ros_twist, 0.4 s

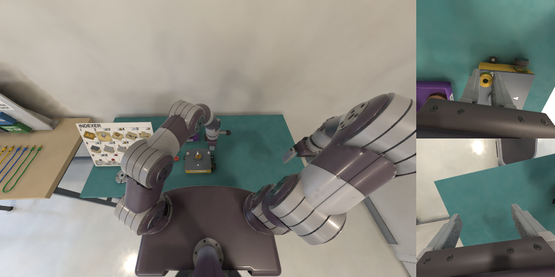R 266 -393 305, 0 0 -100, 0 100 0, 94. L 439 -28 121, 1 -1 -100, -100 7 -1, 24. Base. Head 0 57. Camera 12 -2 869, 54 0 -84, 0 -100 0

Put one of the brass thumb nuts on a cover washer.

right_twist: {linear: {x: 0.000, y: 0.000, z: 0.000}, angular: {x: 0.00, y: 0.00, z: 0.00}}
right_gripper: {position: 0.094}
left_twist: {linear: {x: -0.037, y: 0.045, z: -0.027}, angular: {x: -0.01, y: 0.01, z: 1.57}}
left_gripper: {position: 0.000}
cmd_vel: {linear: {x: 0.000, y: 0.000}, angular: {z: 0.000}}
head: {pan: 0.00, tilt: 0.00}
